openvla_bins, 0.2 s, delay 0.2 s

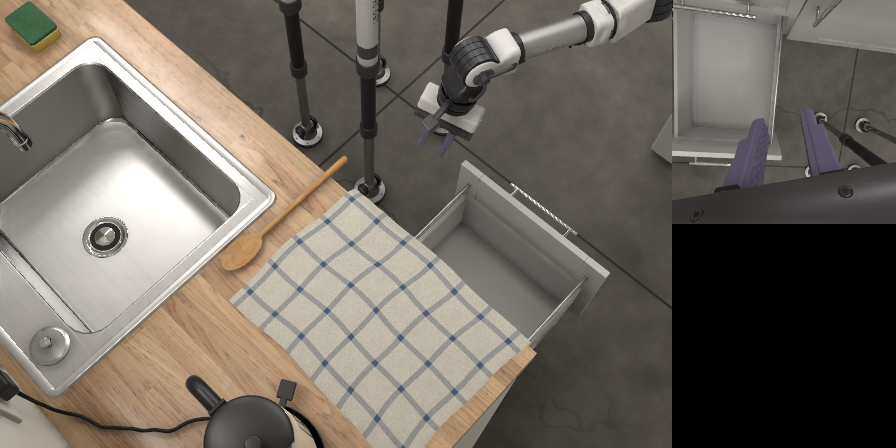R 182 -149 1502, -20 53 82, -89 -45 7, 30. Camera 2177, -4 -42 -90

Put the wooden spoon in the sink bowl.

100 120 106 126 151 135 69
